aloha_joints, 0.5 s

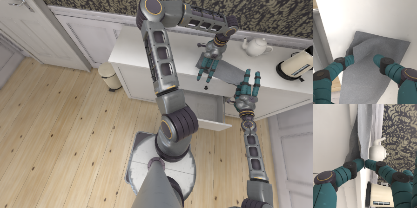R joints 2 112 63 81 122 0 127, 508 676 882, 0 99 -15, 0 15 99, 0, tips 0 -17 230, 37 142 224, 0 10 231, -37 124 232. L joints -50 -52 -86 110 -79 71 -110, 222 812 913, 0 12 -99, 8 99 12, 45, tips 0 38 232, 37 -163 208, 0 -35 235, -37 -164 207. Torso joints 57. Camera -37 63 1734, -7 36 -93, 98 19 0
[-0.876, -0.902, -1.507, 1.916, -1.383, 1.248, -1.918, 0.22, 0.000, 0.038, 0.232, 0.037, -0.163, 0.208, 0.000, -0.035, 0.235, -0.037, -0.164, 0.207, 0.032, 1.963, 1.093, 1.414, 2.136, 0.005, 2.213, 0.00, 0.000, -0.017, 0.230, 0.037, 0.142, 0.224, 0.000, 0.010, 0.231, -0.037, 0.124, 0.232, 0.057]

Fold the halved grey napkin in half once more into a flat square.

[-0.839, -0.901, -1.479, 1.971, -1.383, 1.247, -1.891, 0.23, 0.000, 0.038, 0.232, 0.037, -0.165, 0.207, 0.000, -0.036, 0.234, -0.037, -0.164, 0.207, 0.032, 1.962, 1.092, 1.415, 2.136, 0.006, 2.214, 0.00, 0.000, -0.010, 0.227, 0.037, 0.142, 0.224, 0.000, 0.001, 0.227, -0.037, 0.125, 0.232, 0.057]
